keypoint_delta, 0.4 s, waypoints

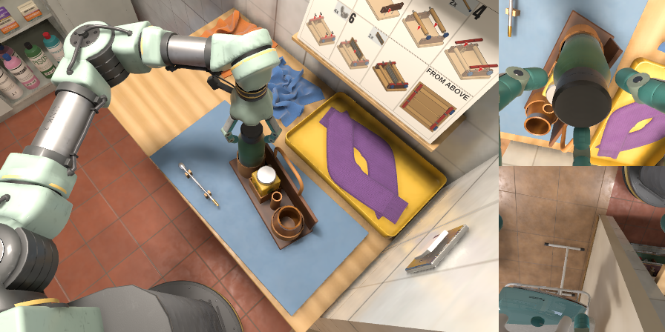R 210 607 -403, 0 100 0, -36 0 93, 142, tips 0 -82 147, 71 41 147, -71 41 147. L 4 655 379, 0 100 0, 1 0 100, 68, tips 0 42 146, 37 -21 147, -36 -21 146. Base. Camera 891, 0 92 40, 100 0 0

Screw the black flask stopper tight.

R500500500500500499500500499 L499501500421500460581500541t500500500i500500500m500501500 B500500500
